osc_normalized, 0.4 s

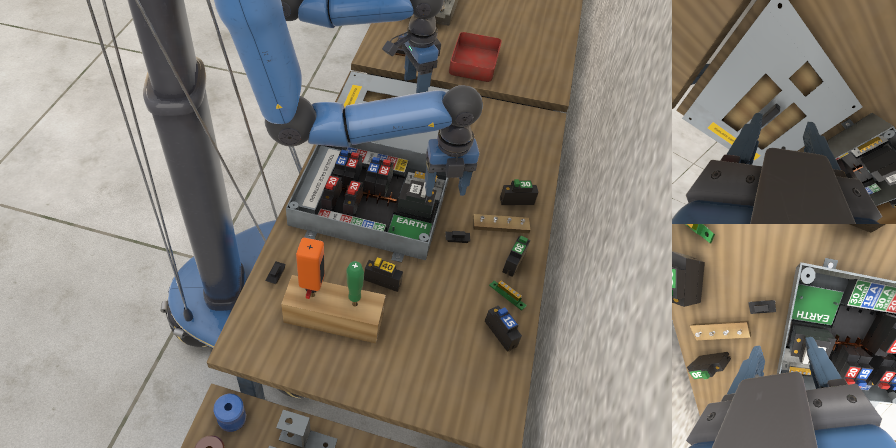R 457 -227 119, 0 0 -100, -100 0 0, 60. L 435 117 124, 0 0 -100, 29 -96 0, 60. Base. Camera 189 -1118 1102, 2 63 -78, 100 -4 0

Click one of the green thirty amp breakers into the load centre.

[0.426, -0.339, -0.029, -0.002, -0.001, 0.831, -0.29, 0.000, 0.000, 0.000, 0.000, 0.000, 0.000, -0.28, 0.000, 0.000, 0.000]
